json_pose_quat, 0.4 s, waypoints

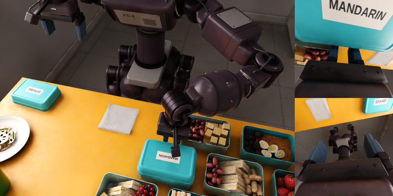R 625 -114 332, 0 0 -100, 0 -100 0, 94. L 741 254 61, -1 -1 -100, 3 -100 1, 26. Camera 1205 296 754, -66 -18 -73, -26 97 0
{"right": {"position": [0.625, -0.114, 0.332], "rotation": [0.000, -1.000, 0.000, 0.000], "gripper": 0.094}, "left": {"position": [0.741, 0.254, 0.061], "rotation": [0.004, 1.000, 0.017, -0.003], "gripper": 0.026}}

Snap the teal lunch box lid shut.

{"left": {"position": [0.740, 0.253, 0.084], "rotation": [0.006, 1.000, 0.011, -0.003]}}
